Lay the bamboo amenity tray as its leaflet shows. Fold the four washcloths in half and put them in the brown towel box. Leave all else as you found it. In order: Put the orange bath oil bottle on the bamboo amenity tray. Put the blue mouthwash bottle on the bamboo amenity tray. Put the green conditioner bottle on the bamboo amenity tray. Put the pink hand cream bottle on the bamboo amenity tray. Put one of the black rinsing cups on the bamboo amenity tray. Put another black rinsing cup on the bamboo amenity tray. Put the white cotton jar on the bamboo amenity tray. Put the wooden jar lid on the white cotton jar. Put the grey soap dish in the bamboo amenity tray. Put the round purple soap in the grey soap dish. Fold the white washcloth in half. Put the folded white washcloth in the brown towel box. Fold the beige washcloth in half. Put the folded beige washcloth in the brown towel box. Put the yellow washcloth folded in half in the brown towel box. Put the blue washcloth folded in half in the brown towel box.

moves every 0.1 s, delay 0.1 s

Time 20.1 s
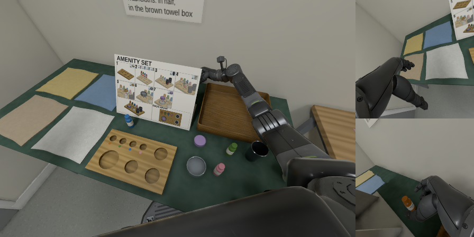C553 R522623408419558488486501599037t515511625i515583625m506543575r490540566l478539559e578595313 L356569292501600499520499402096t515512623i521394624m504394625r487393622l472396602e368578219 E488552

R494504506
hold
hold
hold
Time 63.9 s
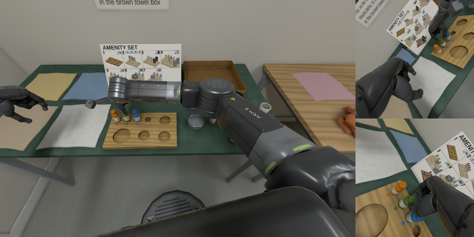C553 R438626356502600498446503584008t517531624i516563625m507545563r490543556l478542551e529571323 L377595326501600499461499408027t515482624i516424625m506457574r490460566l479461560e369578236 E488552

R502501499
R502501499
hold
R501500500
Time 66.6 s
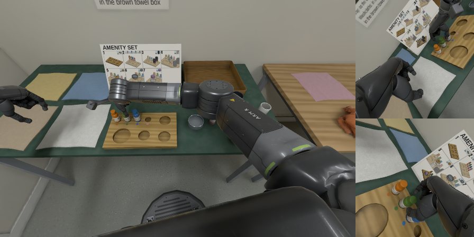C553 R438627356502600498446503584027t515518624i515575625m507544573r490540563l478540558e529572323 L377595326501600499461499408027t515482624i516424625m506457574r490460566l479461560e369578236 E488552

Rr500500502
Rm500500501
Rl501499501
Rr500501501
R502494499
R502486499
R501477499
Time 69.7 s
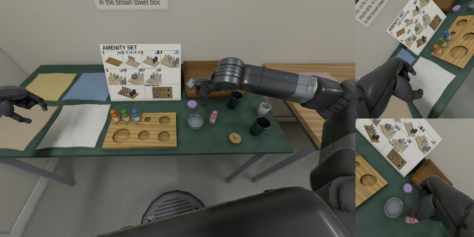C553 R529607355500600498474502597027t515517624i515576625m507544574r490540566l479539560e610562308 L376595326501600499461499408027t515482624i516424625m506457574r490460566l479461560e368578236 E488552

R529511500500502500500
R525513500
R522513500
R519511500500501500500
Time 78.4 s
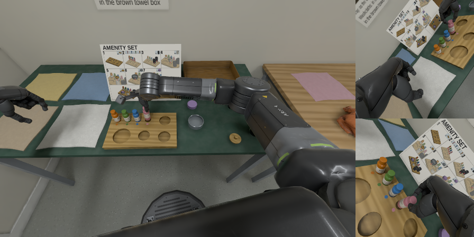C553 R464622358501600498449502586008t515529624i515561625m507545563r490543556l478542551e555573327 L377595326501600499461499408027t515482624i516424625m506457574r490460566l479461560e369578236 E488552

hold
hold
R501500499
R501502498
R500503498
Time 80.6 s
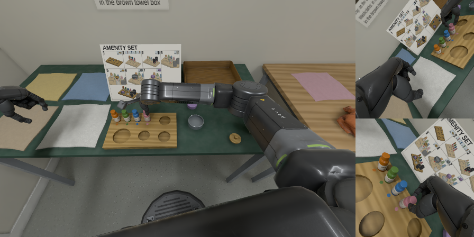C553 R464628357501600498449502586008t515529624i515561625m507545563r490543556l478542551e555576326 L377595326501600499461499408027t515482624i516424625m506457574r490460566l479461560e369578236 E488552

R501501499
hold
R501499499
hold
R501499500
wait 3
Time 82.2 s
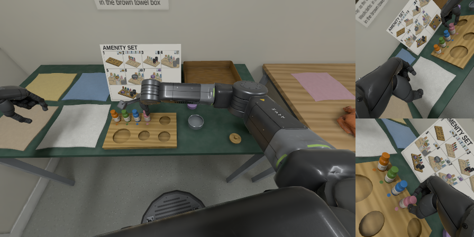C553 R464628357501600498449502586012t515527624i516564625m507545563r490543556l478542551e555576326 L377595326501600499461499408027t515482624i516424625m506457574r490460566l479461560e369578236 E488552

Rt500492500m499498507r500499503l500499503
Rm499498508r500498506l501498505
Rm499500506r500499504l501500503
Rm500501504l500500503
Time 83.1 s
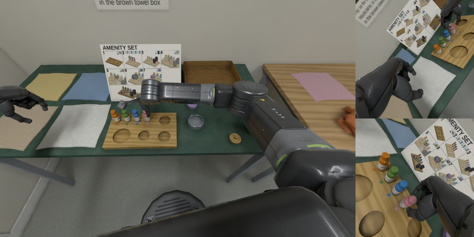C553 R464628357501600498449502586027t515518624i516576625m506543574r490540565l479540558e555576326 L377595326501600499461499408027t515482624i516424625m506457574r490460566l479461560e369578236 E488552

hold
R500491500l500499501
R499482500
R499471500
R503466500
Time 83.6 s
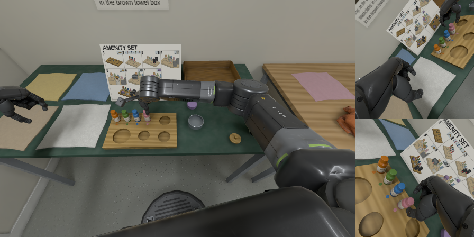C553 R463622357501600498449502586027t515518624i516576625m506543574r490540566l479539560e554573327 L377595326501600499461499408027t515482624i516424625m506457574r490460566l479461560e369578236 E488552

R515465502500501500500
R528469504500502500500
R539474507500503500500e532485501
R545480508500503499500e535486499
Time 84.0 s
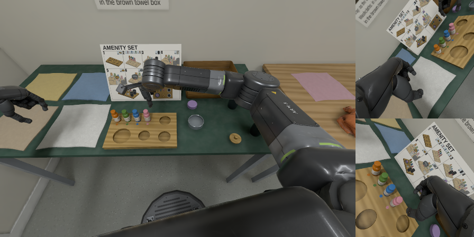C553 R471610358501600498451502587027t515518624i516576625m506543574r490540566l479539560e559569328 L377595326501600499461499408027t515482624i516424625m506457574r490460566l479461560e369578236 E488552

R547486509500504499500e538491496
R549491508500504500500e539494493
R548494509500505500500
R548497509500505500500
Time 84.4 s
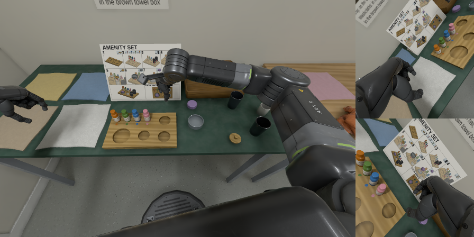C553 R491605362501600499457502590027t515518624i516576625m506543574r490540566l479539560e579564325 L377595326501600499461499408027t515482624i516424625m506457574r490460566l479461560e369578236 E488552

R548499509500506500500
R548500508500506500500
R547500508500506500500
R546501509499506500500
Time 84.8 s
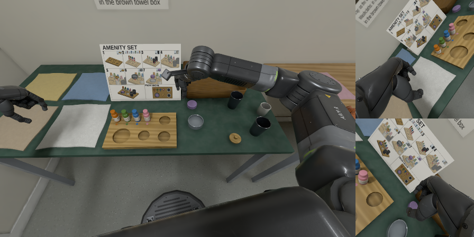C553 R508605366501600499463502593027t515518624i516576625m506543574r490540566l479539560e590564321 L377595326501600499461499408027t515482624i516424625m506457574r490460566l479461560e369578236 E488552

R547500511500507500500e530495482
R548501512500507500500e529494481
R548500512500507500500
R546500511500507500500
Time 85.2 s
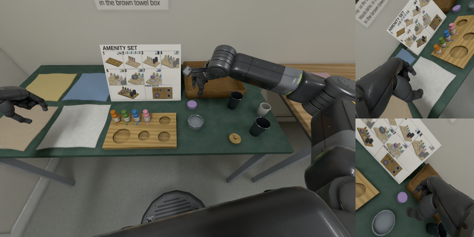C553 R526606370501600498472502596027t515518624i516576625m506543574r490540566l479539560e602563314 L377595326501600499461499408027t515482624i516424625m506457574r490460566l479461560e368578236 E488552

R546500511500507500500
R546500512500506500500
R547500514500506500500
R545500515500506500500
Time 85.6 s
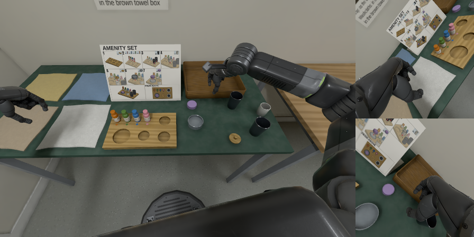C553 R545606375500600498481502598027t515518624i516576625m506543574r490540566l479539560e612562306 L377595326501600499461499408027t515482624i516424625m506457574r490460566l479461560e368579236 E488552

R545501515500506500500
R544502513500506499500e513495486
R542503511500505500500e511493488
R538504510500504500500e510496488
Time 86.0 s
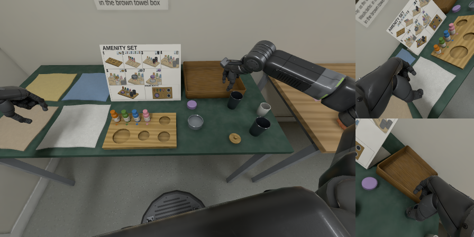C553 R564607381501600498490502599027t515518624i516576625m506543574r490540566l479539560e618560299 L376595326501600499461499408027t515482624i516424625m506457574r490460566l479461560e368578236 E488552

R534508507500503500500
R528512505501503500500
R523513504
R520512504500502500500
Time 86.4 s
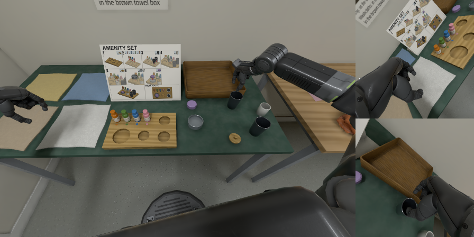C553 R575611384500600498494502600027t515518624i516576625m506543574r490540566l479539560e621560295 L376595326500600499461499408027t515482624i516424625m506457574r490460566l479461560e368578236 E488552

R517510503
R514507502
R508504501
R503501500
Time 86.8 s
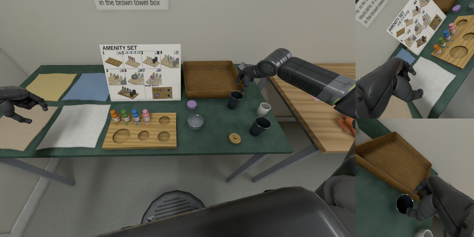C553 R582615385500600498495502600027t515518624i516576625m506543574r490540566l479539560e622561294 L376595326500600499461499408027t515482624i516424625m506457574r490460566l479461560e368578236 E488552

hold
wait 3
R499499499
hold
hold
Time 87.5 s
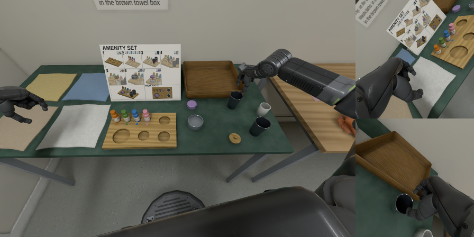C553 R582615385500600498495502600027t515518624i516576625m506543574r490540566l479539560e622561294 L376595326500600499461499408027t515482624i516424625m506457574r490460566l479461560e368578236 E488552

hold
Rt500499501i500502501m500500501
R500499500t500493502i501509502m499501512
Rt500482501i504516501m499514534
Rt500475499i507524499m499537547
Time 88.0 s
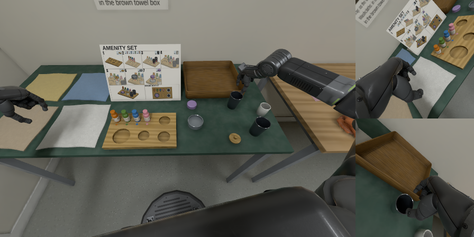C553 R582615385500600498495502600034t515514625i516582627m506543581r490540566l479539560e622561294 L376595326500600499461499408027t515482624i516424625m506457574r490460566l479461560e368578236 E488552

Rt500477497i504521497m500558538
Ri505513498m501545518
Rm501527502
Ri502502499m501512499
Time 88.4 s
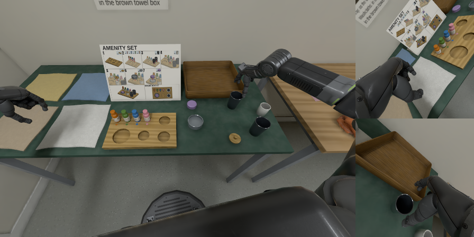C553 R582615385500600498495502600096t515489623i523604625m506598626r490540566l479539560e622561294 L376595326500600499461499408027t515482624i516424625m506457574r490460566l479461560e368578236 E488552

hold
hold
hold
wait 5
R499505499t500504501i500497501m500499500
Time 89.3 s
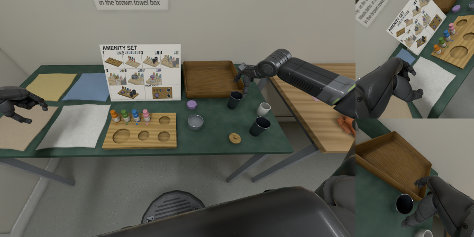C553 R582615385500600498495502600096t515488623i524606624m506606625r490540566l479539560e622561294 L376595326500600499461499408027t515482624i516424625m506457574r490460566l479461560e368578236 E488552

R498511499t500508501i500492501m500495500
R499516499i500493501
R501518500500501500500t500504501m500495500
R502520499t500502501i500499500m500499500
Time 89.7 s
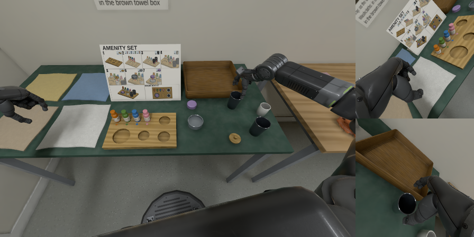C553 R581620385500600498495502600090t515495624i524598625m506602625r490540566l479539560e621562294 L376595326500600499461499408027t515482624i516424625m506457574r490460566l479461560e368578236 E488552

R501521499t500500501m500497500
R501519500
R501516501
R501512500
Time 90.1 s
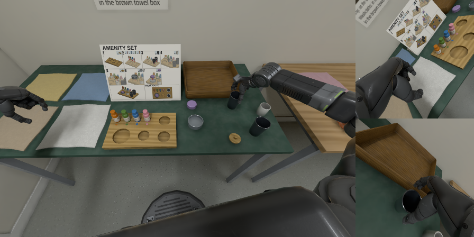C553 R582628386500600497496503600088t515495625i524598625m506599625r490540566l479539560e620565294 L376595326500600499461499408027t515482624i516424625m506457574r490460566l479461560e368578236 E488552

R501508500
R501504500
hold
hold
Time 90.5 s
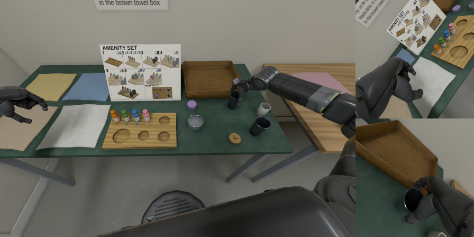C553 R582632386500600498496502600088t515495625i524598625m506599625r490540566l479539560e620566295 L376595326500600499461499408027t515482624i516424625m506457574r490460566l479461560e368578236 E488552

hold
Rt500501499i500496500m500497500
Rt500503499i500494500m500495500
Rm500495500
Rt500505500i500494500m500495500
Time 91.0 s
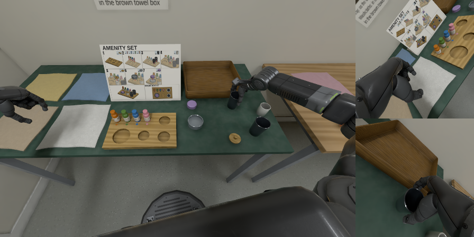C553 R582632386500600498496502600081t515497624i523593625m506595625r490540566l479539560e620566295 L376595326500600499461499408027t515482624i516424625m506457574r490460566l479461560e368578236 E488552

Rt500506500i500494500m500495500
Rt500507500i500494500m500495500
Rt500506500i500494500m500495500
Rt500506500i500494500m500495500
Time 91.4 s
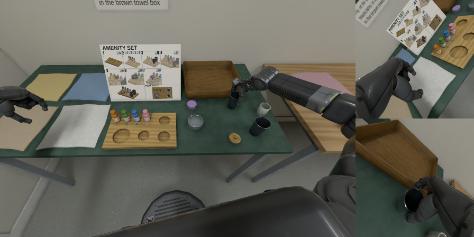C553 R582632386500600498496502600069t515504624i523586625m506589625r490540566l479539560e620566295 L376595326500600499461499408027t515482624i516424625m506457574r490460566l479461560e368578236 E488552

Rt499500500i500495500m500495500
Ri500495500m500495500
Ri501500500m500495500
Ri500501500m500495500
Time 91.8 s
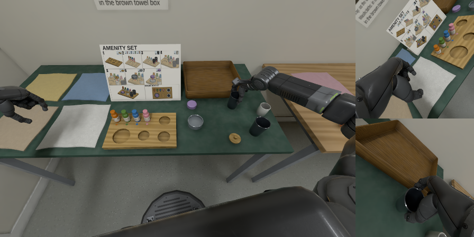C553 R582632386500600498496502600063t515504624i524581625m506583625r490540566l479539560e620566295 L376595326500600499461499408027t515482624i516424625m506457574r490460566l479461560e368578236 E488552

Rm500495500
Rm500495500
Rt500503500i500499500m501500500
Rt501513500i500495500m500496499r500500499l500501499
R500498499t501523499i499490499m500492498r500500497l501500497
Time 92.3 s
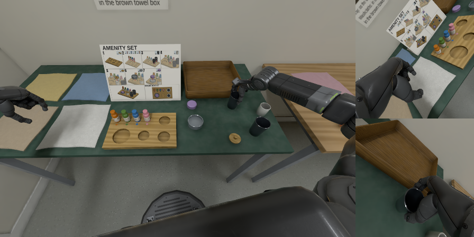C553 R582632386500600498496502600062t515503624i524582625m506579626r490540566l479539560e620566295 L376595326500600499461499408027t515482624i516424625m506457574r490460566l479461560e368578236 E488552

R500496499t502529497i499487498m500487496
R500494499t501527497r500500497l501501497
R500492499t501528496i499486498m500485496r500500497l501500497
R500490499
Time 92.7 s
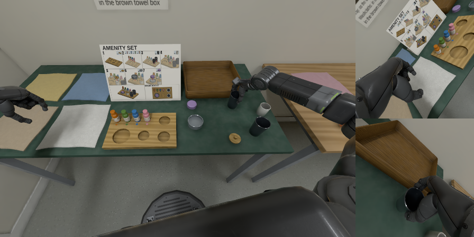C553 R582631386500600498496502600057t515507624i524580625m506579625r490540563l479539557e620566295 L376595326500600499461499408027t515482624i516424625m506457574r490460566l479461560e368578236 E488552

R500488499r500500497l500500498
R499486499
R499485499r500501497l500500498
R499485499
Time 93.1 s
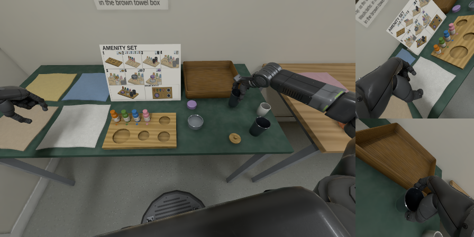C553 R582627385500600498496502600057t515507624i524580625m506579625r490540559l479540554e621565294 L376595326500600499461499408027t515482624i516424625m506457574r490460566l479461560e368578236 E488552

R500486499t502528497l500501498
R500489499r499501498
R500493499
hold
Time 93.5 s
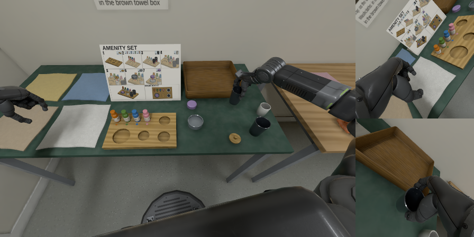C553 R582622385500600498496502600057t515507624i524580625m506579625r490541557l479540552e621564294 L376595326500600499461499408027t515482624i516424625m506457574r490460566l479461560e368578236 E488552

Rr500502499l500501499
hold
R499498499
R493495497500499499500
R486491495500498499500
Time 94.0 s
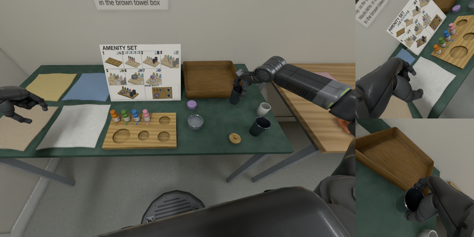C553 R581621385500600498496502600057t515507624i524580625m506579625r490543556l478542551e621563294 L376595326500600499461499408027t515482624i516424625m506457574r490460566l479461560e368578236 E488552

R479488492500496500500e499495503
R475487490500495500500e499494503
R469488488500494500500
R463490486500493500500
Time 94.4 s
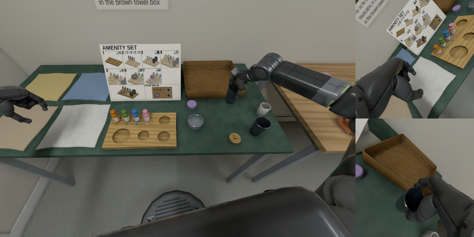C553 R573617382501600498490502599057t515507624i524580625m506579625r490543556l478542551e621562295 L376595326500600499461499408027t515482624i516424625m506457574r490460566l479461560e368578236 E488552

R460494486500492500500
R460497486500492500500
R461499485500492500500
R460500484500491501500
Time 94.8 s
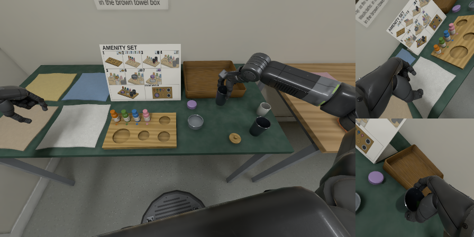C553 R557615377502600498480502598057t515507624i524580625m506579625r490543556l478542551e618563298 L376595326500600499461499408027t515482624i516424625m506457574r490460566l479461560e368578236 E488552

R461501485500491501500
R461502486500491500500e487502514
R460501487500491500500
R461500488500491500500
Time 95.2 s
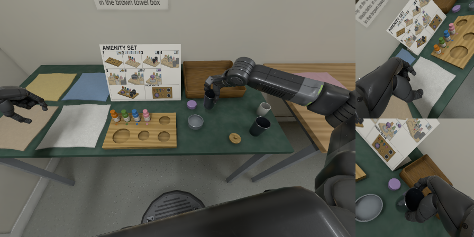C553 R541616371502600498467502595057t515507624i524580625m506579625r490543556l478542551e614565303 L376595326500600499461499408027t515482624i516424625m506457574r490460566l479461560e368578236 E488552

R460499486499491500500
R461498486500491500500
R460498486500491501500
R461499488500491501500
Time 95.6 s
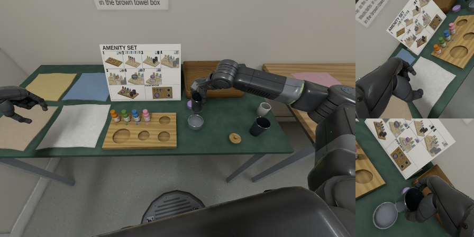C553 R525617366502600498456502590057t515507624i524580625m506579625r490543556l478542551e607567309 L377595326501600499461499408027t515482624i516424625m506457574r490460566l479461560e368578236 E488552

R462499488500491500500
R462499487500491500500e475502516
R462500487500492500500e475501515
R463500487500492500500
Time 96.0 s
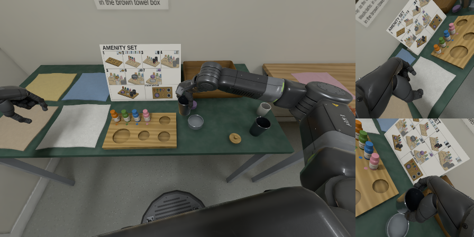C553 R509617362502600498445503583057t515507624i524580625m506579625r490543556l478542551e598569316 L377595326501600499461499408027t515482624i516424625m506457574r490460566l479461560e368578236 E488552

R465501488500492500500
R467502488500493501500
R472507490500495501500
R478511492500496500500
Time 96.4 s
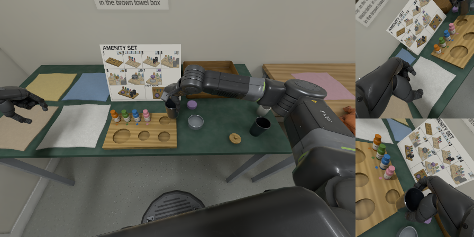C553 R495618357502600498437503577057t515507624i524580625m506579625r490543556l478542551e587571321 L377595326501600499461499408027t515482624i516424625m506457574r490460566l479461560e369578236 E488552

R483512495501496500500
R486510497
R490509498500498501500
R493506498
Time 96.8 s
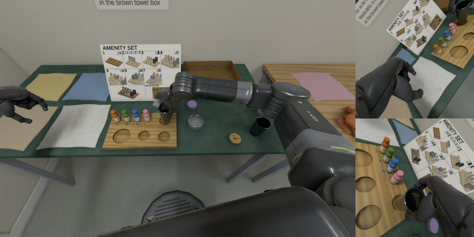C553 R487623356502600499433502574057t515507624i524580625m506579625r490543556l478542551e581574322 L377595326501600499461499408027t515482624i516424625m506457574r490460566l479461560e369578236 E488552

R497503499500499500500
hold
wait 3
Rt503528497
R502498499
